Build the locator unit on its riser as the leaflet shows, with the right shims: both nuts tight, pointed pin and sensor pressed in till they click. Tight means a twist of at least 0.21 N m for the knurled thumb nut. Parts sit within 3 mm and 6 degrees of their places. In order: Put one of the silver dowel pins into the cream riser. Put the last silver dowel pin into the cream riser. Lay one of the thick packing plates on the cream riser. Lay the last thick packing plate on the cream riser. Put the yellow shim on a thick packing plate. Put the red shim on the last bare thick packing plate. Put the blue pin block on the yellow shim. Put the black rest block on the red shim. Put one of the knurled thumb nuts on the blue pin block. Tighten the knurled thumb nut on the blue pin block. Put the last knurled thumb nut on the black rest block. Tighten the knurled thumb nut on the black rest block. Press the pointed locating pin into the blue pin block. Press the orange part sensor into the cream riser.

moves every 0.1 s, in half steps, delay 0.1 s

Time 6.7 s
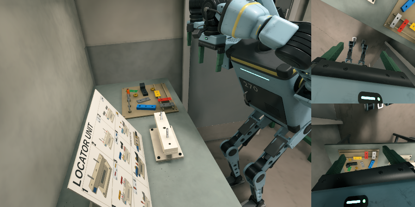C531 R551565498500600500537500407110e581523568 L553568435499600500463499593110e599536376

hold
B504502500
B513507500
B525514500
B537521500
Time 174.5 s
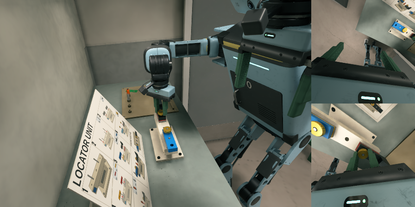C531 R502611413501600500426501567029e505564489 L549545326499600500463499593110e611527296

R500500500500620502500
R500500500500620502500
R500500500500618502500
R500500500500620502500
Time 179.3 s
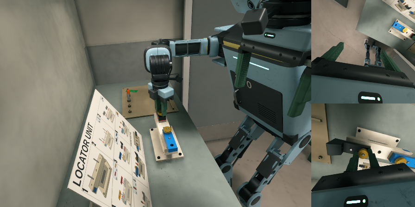C531 R502611413500600500551500414029e505562489 L549545326499600500463499593110e611527296

R500500500500608502500
R500500500500608502500e500496502
R500500500498608502500
R500500500498608502500
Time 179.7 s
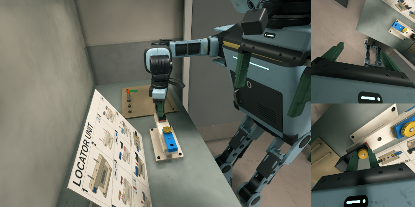C531 R502611413500600500474500404029e505563489 L549545326499600500463499593110e611527296

R500500500498608502500
R500500500498608502500
R500500500498608502500
R500500500498608502500e500496502
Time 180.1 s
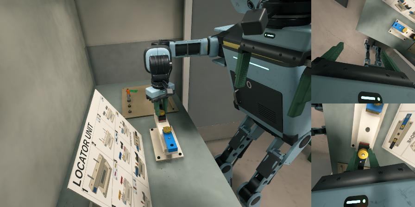C531 R502611413501600500413501452029e505563489 L549545326499600500463499593110e611527296

R500500500500608502500
R500500500500610504500
R500500500500610504500
R500500500500608502500
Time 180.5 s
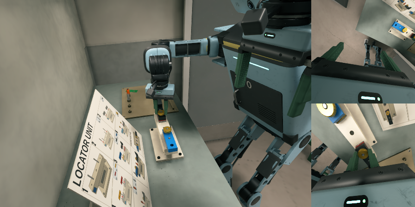C531 R502611413501600500404501529029e505563489 L549545326499600500463499593110e611527296

R500500500500606502500
R500500500500602502500
R500500500500576502500
R500500500500546502500e500492502
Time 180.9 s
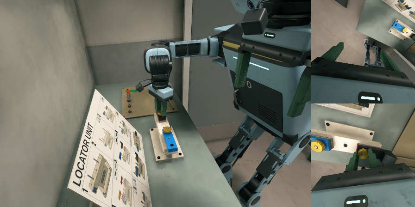C531 R502611413501600499453501588029e505564489 L549545326499600500463499593110e611527296

R500500500500530502500
R500500500500528500500
R500500500500528500500
R500500500500528500500
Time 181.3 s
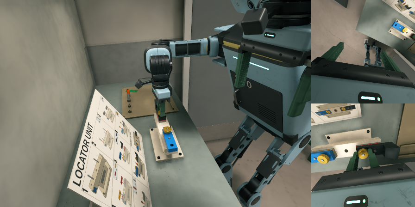C531 R502611413500600499478501598029e505563489 L549545326499600500463499593110e611527296

R500500500500530500500
R500500500500530500500
R500500500500530500500
R500500500500528500500
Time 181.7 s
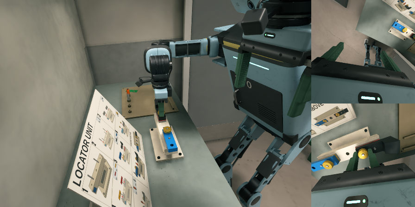C531 R502611413500600499498501600030e505563489 L549545326499600500463499593110e611527296

R500500500500528500500
R500500500502526500500
R500500500502516500500
hold
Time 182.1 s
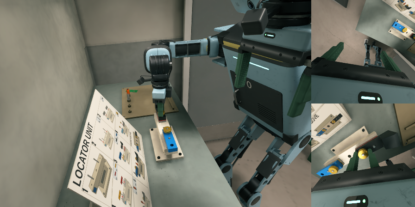C531 R502611413500600500518500598029e505564489 L549545326499600500463499593110e611527296

hold
R500500500500502500512
hold
hold
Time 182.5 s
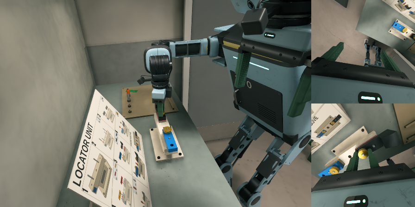C531 R502611413500600500520500598034e505564489 L549545326499600500463499593110e611527296

hold
hold
hold
R500482502
R498462506500500500490
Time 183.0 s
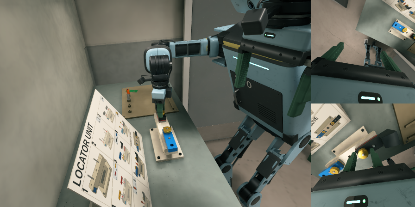C531 R502611413500600500521500598041e505564489 L549545326499600500463499593110e611527296

R485454525500496502500
R470458549500494500500
R455470572500490498500
R446484586500488500500
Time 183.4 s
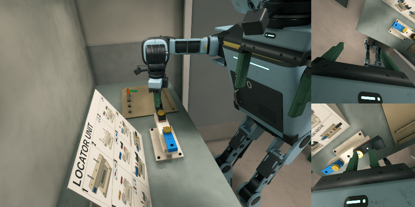C531 R497602420500600500517500598031e505560494 L549545326499600500463499593110e611527296

R443496593500488500500
R443504593500486500500
R443510593500486498500
R441512593500488500500
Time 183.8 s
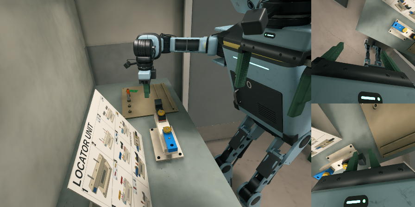C531 R485602439500600500507500600031e508560510 L549545326499600500463499593110e611527296

R439514593500488500500
R442518591500486500500e523500553
R444522591500486500500
R444524591500488500500
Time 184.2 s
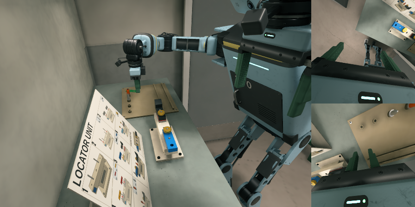C531 R472605459500600499498501600031e513561522 L549545326499600500463499593110e611527296

R444528591502488500500
R444532589502488500500
R448534582500488500500
R455536572500490502500
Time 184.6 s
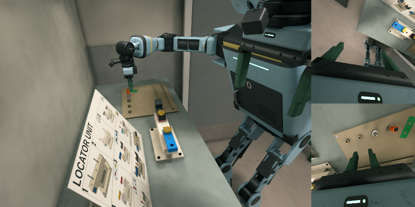C531 R460611479501600500489500599031e516563529 L549545326499600500463499593110e611527296

R465538556500492502500
R476538539500494500500
R487532519
R496522506
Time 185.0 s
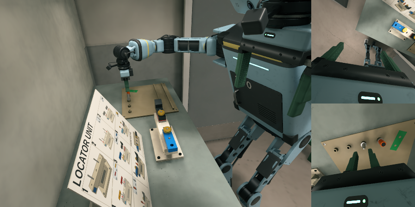C531 R453619490501600500483500599031e518566531 L549545326499600500463499593110e611527296

R500512500
hold
hold
R500500500
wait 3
R500508500
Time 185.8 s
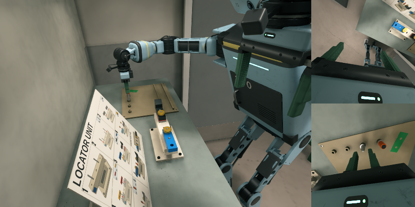C531 R453622490500600500483500599031e518567531 L549545326499600500463499593110e611527296

R500518498
R498528498
R498532500
R500536500
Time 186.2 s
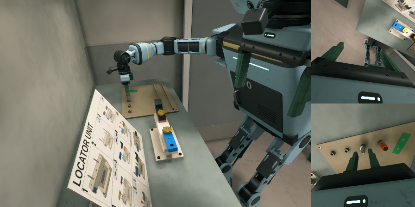C531 R453626489500600500483500599031e517568530 L549545326499600500463499593110e611527296

R500534500
R500528500
R500520500
hold
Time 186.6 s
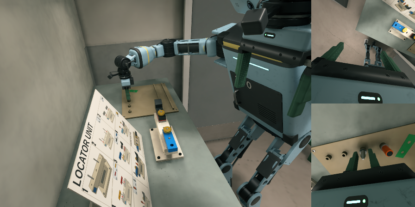C531 R453633490500600500483500599031e518571530 L549545326499600500463499593110e611527296

hold
R500500500500500502470
hold
R500500500500500500500
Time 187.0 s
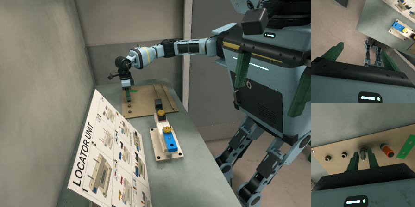C531 R453633490500600500483500599020e518571530 L549545326499600500463499593110e611527296

hold
hold
hold
R500480500
R502462496e498476502
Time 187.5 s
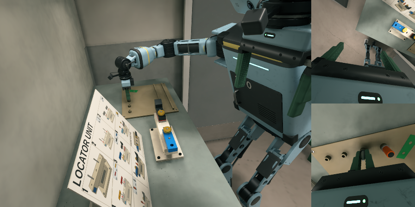C531 R453633490500600500483500599013e518571530 L549545326499600500463499593110e611527296

R511448479e496472500
R520446457e494482494
R531448431e491490486
R538452416e485486477
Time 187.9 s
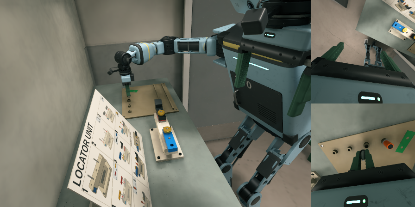C531 R455624485500600500483500599013e517567530 L549545326499600500463500593110e611527296

R540460408
R543464404
R543468404
R545470402500500500500
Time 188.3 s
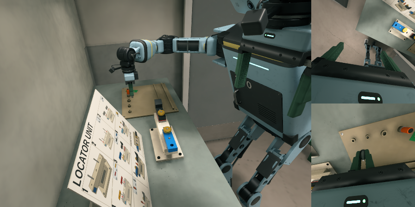C531 R463615466500600500483500599013e514564524 L549545326499600500463500593110e611527296

R545472402
R543474402
R543478402
R545478400e479484429
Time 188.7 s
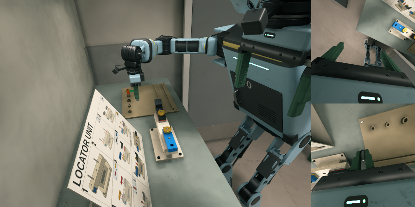C531 R473609445500600500483500599013e509563512 L549545326499600500463500593110e611527296

R545480400
R545480402
R545482402
R545484400
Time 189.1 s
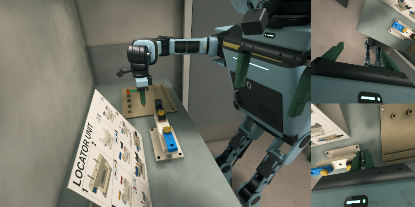C531 R483604424500600500483500599013e505560497 L549545326499600500463500593110e611527296

R545486400
R543486400500502502500
R545488400
R545490400
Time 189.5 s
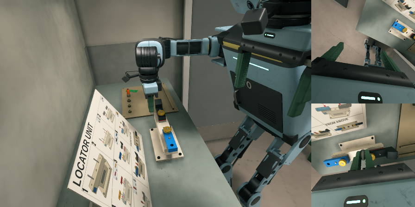C531 R493601402500600500484500599013e505558477 L549545326499600500463500593110e611527296

R545494400
R545496402
R540502408
R538506416
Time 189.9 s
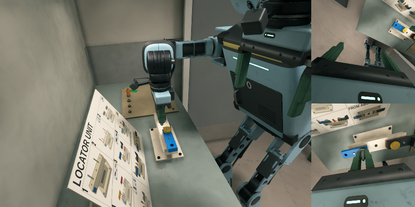C531 R502600381500600500484500599013e510556456 L549545326499600500463500593110e611527296

R529516431
R520522451
R511524475
R504520492
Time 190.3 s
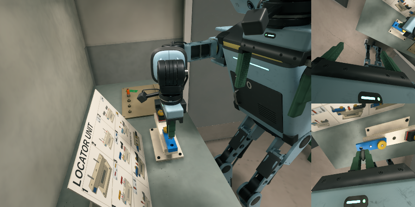C531 R509603366500600500484500599013e517557442 L549545326499600500463499593110e611527296

R498512500
R498506502
hold
hold
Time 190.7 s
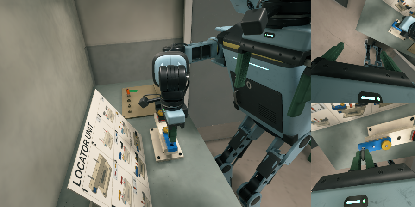C531 R510606365500600500484500599013e518558441 L549545326499600500463499593110e611527296

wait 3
R500504500
R500510500
R500512502
R500512500
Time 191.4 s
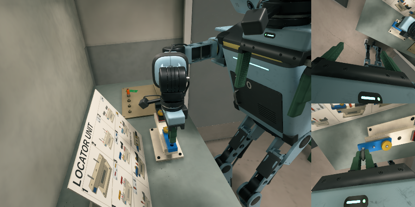C531 R510607365500600500484500599013e517559441 L549545326499600500463499593110e611527296

R500512500
R500512500
hold
hold
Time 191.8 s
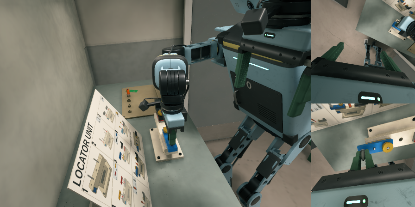C531 R509609365500600500484500599013e517560442 L549545326499600500463499593110e611527296

hold
R502510500
R502516500
R502520500
R502520500
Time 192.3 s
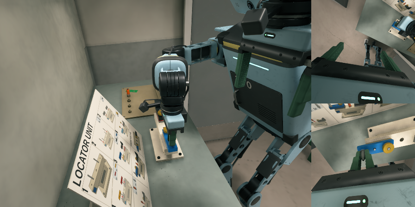C531 R509610365500600500484500599013e517561442 L549545326499600500463499593110e611527296

R502522500
R502524500
hold
hold
hold
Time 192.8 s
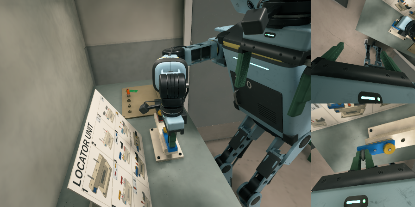C531 R509611365500600499484501599013e517561442 L549545326499600500463500593110e611527296

R502512500
R502504500
R504498500
R504494500
R504492500
hold
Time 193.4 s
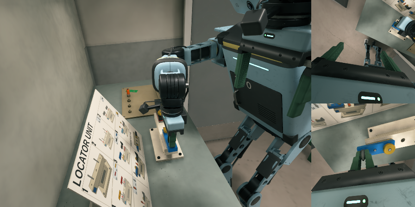C531 R509611365500600500484500599013e517561442 L549545326499600500463499593110e611527296

hold
R504492500500500500511
hold
hold
R500502500
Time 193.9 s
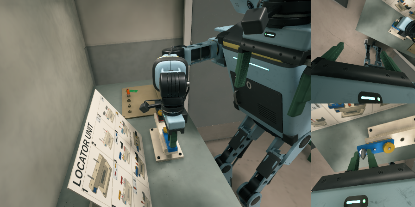C531 R510610365500600500484500599024e517561442 L549545326499600500463499593110e611527296

hold
hold
hold
R500480500
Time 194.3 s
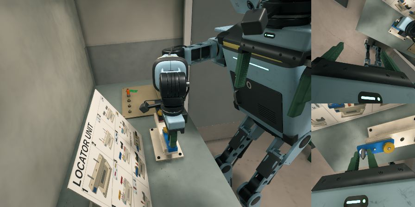C531 R510610365500600500484500599024e517561442 L549545326499600500463499593110e611527296

R498460502
R493448516
R486450535500500500510
R473468565
